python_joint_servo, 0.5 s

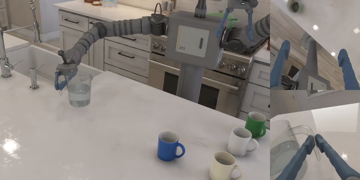R joints 68 67 -79 80 -17 10 -80, 752 -429 124, 91 37 -21, 35 -93 -12, 1. L joints 148 44 -108 92 -106 145 -162, 417 262 429, 0 -1 -100, 46 -89 0, 124. Camera 1702 436 789, -79 -39 -47, -46 88 6
right.servo_j([1.179, 1.167, -1.375, 1.401, -0.301, 0.179, -1.392])
right.gripper.move(0.001)
left.servo_j([2.576, 0.769, -1.893, 1.598, -1.854, 2.537, -2.825])
left.gripper.move(0.124)

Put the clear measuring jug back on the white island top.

right.servo_j([1.239, 1.172, -1.463, 1.526, -0.282, 0.052, -1.301])
right.gripper.move(0.000)
left.servo_j([2.577, 0.771, -1.893, 1.599, -1.854, 2.537, -2.825])
